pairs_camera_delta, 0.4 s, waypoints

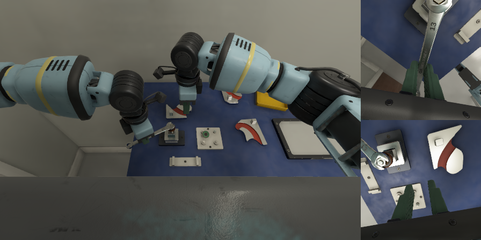R 20 -46 563, 0 58 81, -3 -81 58, 25. L -117 59 523, 0 59 81, 49 71 -51, 12. Base. Head 0 54. Camera 552, 0 -59 -81

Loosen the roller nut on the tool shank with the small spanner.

R: position x=+0 y=+0 z=+0 | L: position x=+21 y=+19 z=-14 rotation rx=+0.1 ry=-10.2 rz=-14.9 grip=-12 | head pan=+0.0 tilt=-0.1
